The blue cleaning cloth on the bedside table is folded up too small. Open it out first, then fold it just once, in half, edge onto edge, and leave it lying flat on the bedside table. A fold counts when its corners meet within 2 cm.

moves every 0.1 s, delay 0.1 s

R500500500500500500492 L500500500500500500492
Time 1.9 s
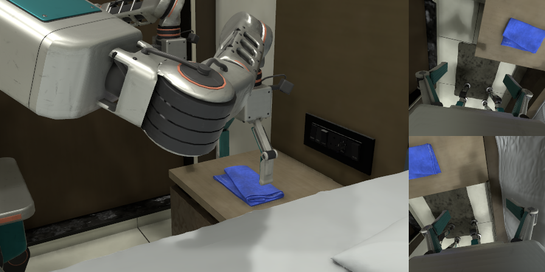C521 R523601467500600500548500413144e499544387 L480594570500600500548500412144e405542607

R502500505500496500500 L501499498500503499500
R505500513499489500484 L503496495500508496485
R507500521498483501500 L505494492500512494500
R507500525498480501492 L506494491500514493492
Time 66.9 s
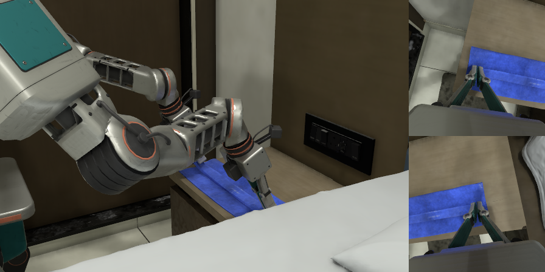C521 R540637496540589523550500414002e473568408 L499637567539589523551500414002e397559582

hold
R500501500
hold
hold
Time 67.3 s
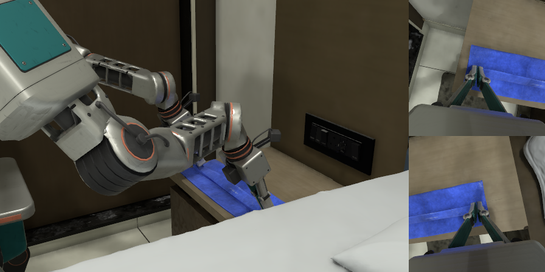C521 R540639496540589523551500414002e472569408 L499639567539589523550500414002e397560581

hold
R500499500500500500512 L500499501500500500514
R501498499500500500527 L500498501500500500528
R501497499 L500497502
R501494498500500501528 L499494502500500500532
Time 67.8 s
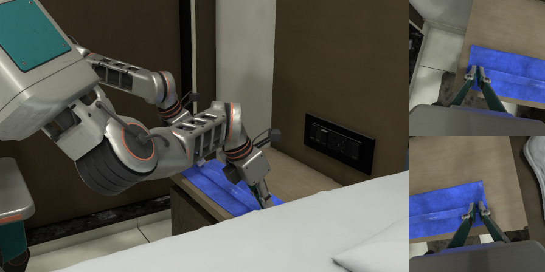C521 R540638496540589523551500414018e472569408 L499638567539589523550500414012e397560581

R501481498498500504500 L498481502498501504500
R501466497495501508507 L498466503495501508506
R502455496494501511500 L498454504494501510500e512479514
R502451495493501512506 L497451505493501512507
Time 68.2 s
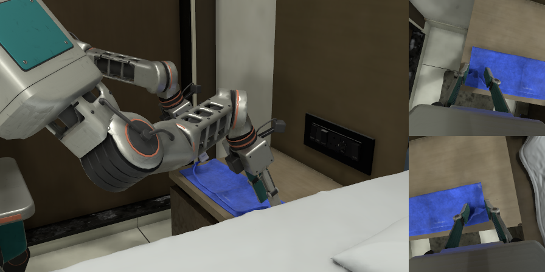C521 R541631495535591520550500413043e474567409 L498631568535592520550500413043e397558584

R503452494493501513500 L497451505493501513500
R504450495492501513506e524475519 L497451506493501513506
R505450495492501513500 L497450507493501513500
R505452494492501512500 L497453507493501512500
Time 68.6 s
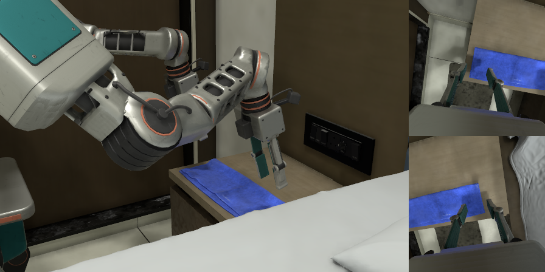C521 R542614493522597513549501413056e481561413 L497614570522597512549500413056e402550588

R503467495 L498467504495501509500
R502483497497500505500 L499483502
R500495499
hold
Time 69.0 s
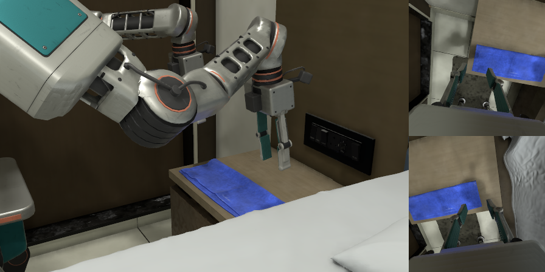C521 R542604491513599507549500413056e486554418 L496604571513599507548500412056e406543589

hold
hold
hold
L500500500
